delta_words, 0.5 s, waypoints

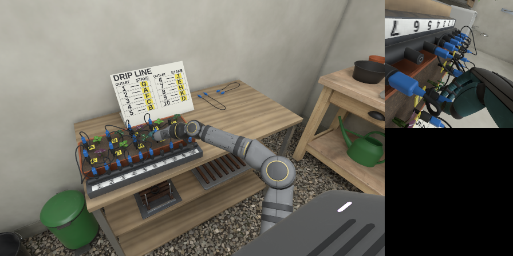R -155 572 672, -42 46 78, -88 -2 -47, 8, tips 10 29 104, 18 48 106, 4 50 105. Base. Camera 1544, 0 63 78, 100 0 0

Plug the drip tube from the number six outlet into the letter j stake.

R near 1 tipaway 0 open 9t500494500i501506500m500505500 B500500500
